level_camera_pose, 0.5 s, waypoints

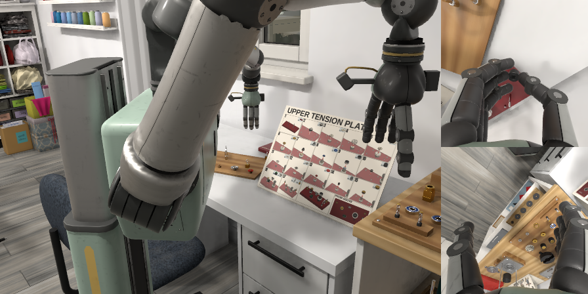R 280 253 629, 0 100 0, 11 0 99, 126, tips 0 -75 145, 23 74 147, 0 74 147, -23 74 147. L 112 510 1601, 0 100 -2, 12 2 99, 13, tips 0 14 144, 23 -10 145, 0 -16 147, -23 -8 145. Base. Camera 629, -1 35 94, 100 4 0
R570563407500600500511500599126t500500500i500500500m500500500r500500500 L528627650500600498512502599013t500500500i500500500m500500500r500500500 B500500500

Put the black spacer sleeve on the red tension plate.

L552629647501600495478505597000t500496499i500500501m500508498
